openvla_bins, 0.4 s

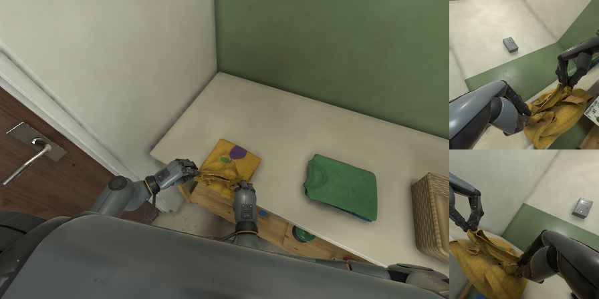R 47 137 611, -4 -22 97, 10 -97 -22, 0, tips 15 37 125, 24 51 125, 6 53 126, -13 48 121. L -108 88 637, 61 7 79, -53 78 34, 0, tips 15 -40 123, 24 -53 126, 6 -48 123, -13 -48 121. Base. Head 11 57. Camera 1416, 0 -54 -84

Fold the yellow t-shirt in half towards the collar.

126 133 130 128 128 128 0 128 128 128 128 128 128 128 128 128 128 128 128 126 133 131 128 128 128 0 128 128 128 128 128 128 128 128 128 128 128 128 128 128 128 128 128
